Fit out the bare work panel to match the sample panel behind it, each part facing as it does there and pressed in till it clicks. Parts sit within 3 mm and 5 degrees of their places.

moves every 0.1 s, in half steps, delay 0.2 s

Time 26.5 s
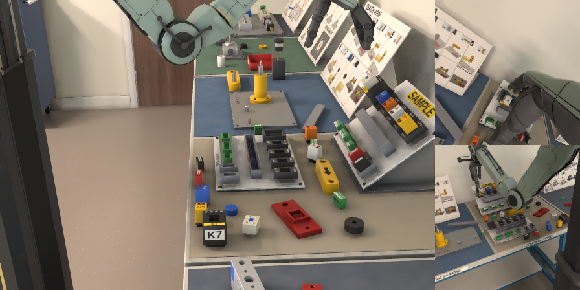C525 R573584584500600499600500490115t519487648i527625649m505626650r484626645e475574556

hold
R500498500
Re506506502
Re510514504
Re512518506
Re514520506
Re516522506
Re516520506
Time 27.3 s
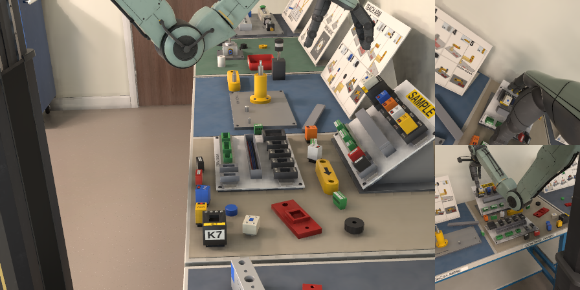C525 R573584584500600499600500490115t519487648i527625649m505626650r484626645e476577557

R500500500e514516506
Re510514504
R500500500
hold
hold
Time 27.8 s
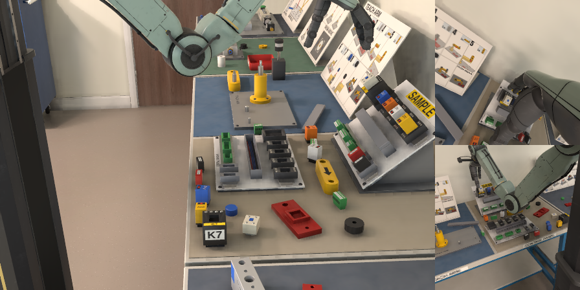C525 R573584584500600499600500490115t519487648i527625649m505626650r484626645e480582558

hold
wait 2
Ri501500500r500494501
Ri502500500m501500500r500468498
Ri503500500m502500500r501431472
Rm503500500r503434442
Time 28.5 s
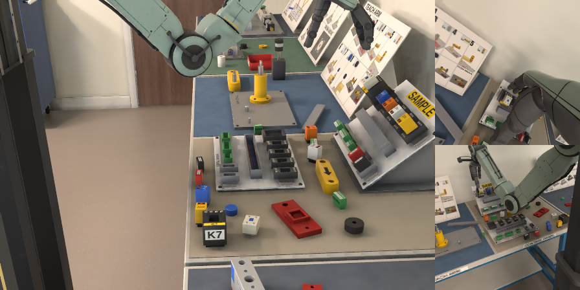C525 R573584584500600499600500490115t519487648i528625649m505626650r484625646e480582558

Rr505466444
Rr502492469
Rr500498490
Rr500499494
R500500504t500503501i500495501m500497500
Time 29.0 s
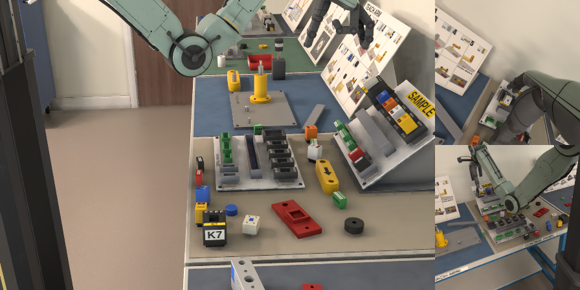C525 R573584584500600499600500490115t519487647i530625649m508626650r487549585e480582558

R496502516t500506501i500491501m500494500r500501498
R492512536498504500500t500509501i500490500m500491500
R490534562492510500500t500510500i500490500m500490500
R487556582488514502500t500510500i500490500m500490500
R487576588486516502500t500510500i500490500m500489500
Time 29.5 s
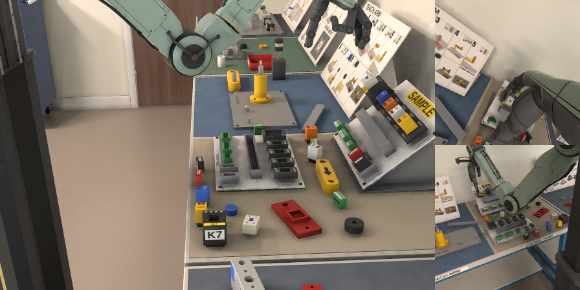C525 R572585587500600499599500489105t520494649i530615650m508619650r487548580e479582560

R489590582486516502500t500510500i500490500m500489500
R490598572486516502500t500511500i500490500m500489500
R490602560488516502500t500511500i500490500m500490500
R492604546492512502500t500510500i500490500m500490500
R494606536494508502500t500509500i500495500m500495500
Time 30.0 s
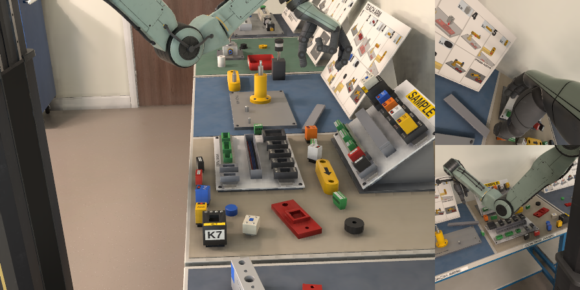C525 R568607609496599486597500474071t520510649i530599650m508602650r487548580e474580573

R496604528496508500500t500502500i500497500m500495500
R498602520498506500500t500503500m500496500
R498586510t500501500i500498500m500499500
R500558504t500509499i500495499m500496499r500500498
R500536500t500501500i501500500m500499500r499500500
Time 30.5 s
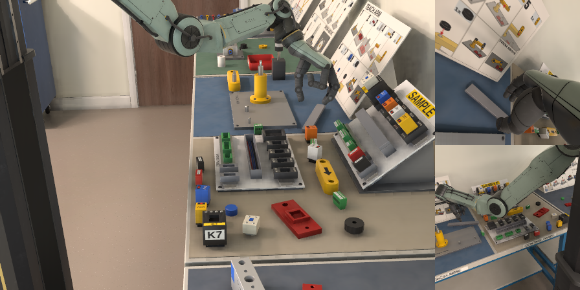C525 R566636618492598479594500465051t520520649i530590650m508591650r487548580e474576581

R500520498r500500501
R500512498t500497500r500500501
Rt500499500i500501500
R500504500
hold
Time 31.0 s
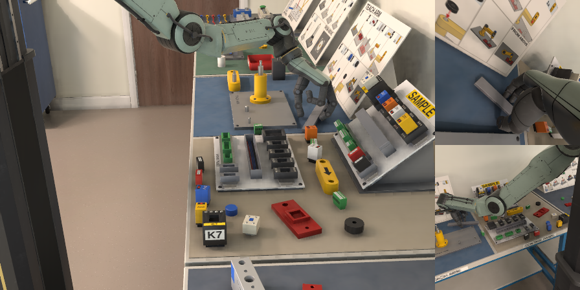C525 R566646619493598480594500465047t520523649i531589650m508589650r487548580e475575582

Ri500501500
hold
Rt500501500i500500501m500499500
R500504496t500505500i500496500m500495500
R502504492t500508500i500493500m500492500
R502506492498502502500t500510500i500490500m500490500
Rt500511500i500489500m500490500
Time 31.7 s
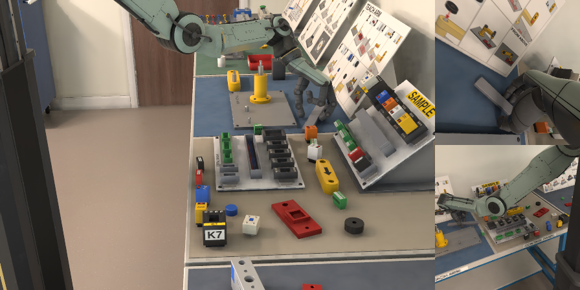C525 R567646619493598480594500465042t520526649i531587650m508586650r487548580e475575581

Rt500509500i500494500m500495500
Rt500498500i500494500m500499500
Rt501509497i499494498m500494497r500500499
Rt502523492i498487496m499487495r500500496
Rt504536486i498483494m499483493
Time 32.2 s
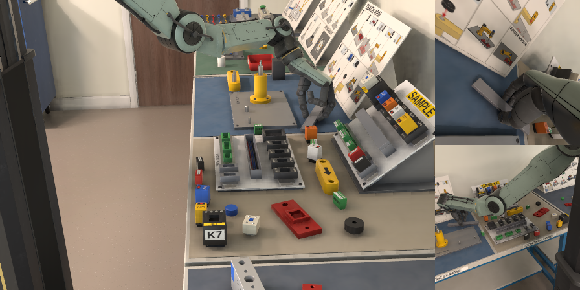C525 R567646618493598480594499465025t520533649i531577651m508577650r487548580e475575582

Rt504537485i498482493m499482492r500500496
R496494498i498481493r500500497
R496482498r500500497
R498454492500498500500t504534487i497482494r500501497
R494432482500496500500t503527491i498486496m499486495r500501497
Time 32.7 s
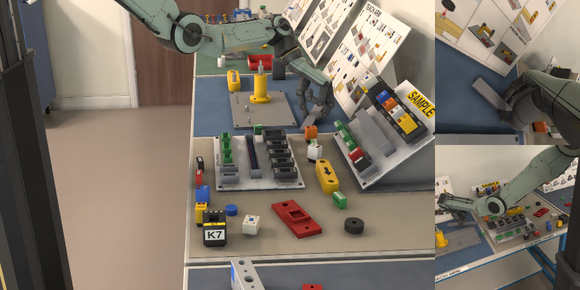C525 R567645618493598480594500465021t520536648i531576650m508576649r487548574e475575581

R488428472500496500500t502523492i498488496m499488495r500501497
R482444458500492502500t502525492i498487496m499487495r500501497
R478456448500490502500t503527490i498486495m499486494r500501497
R474462444500490500500t503528490r500501498
R466468434498488500500t503527490r500502499
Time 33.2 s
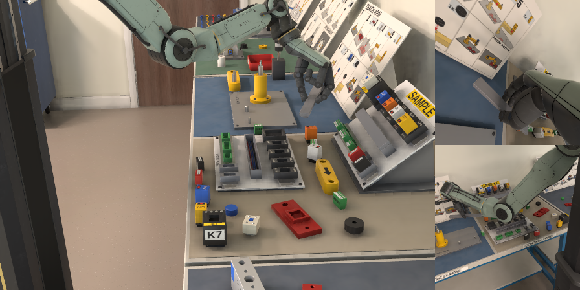C525 R563630610494598480595500470021t520536648i531576650m508576650r487550569e470582575

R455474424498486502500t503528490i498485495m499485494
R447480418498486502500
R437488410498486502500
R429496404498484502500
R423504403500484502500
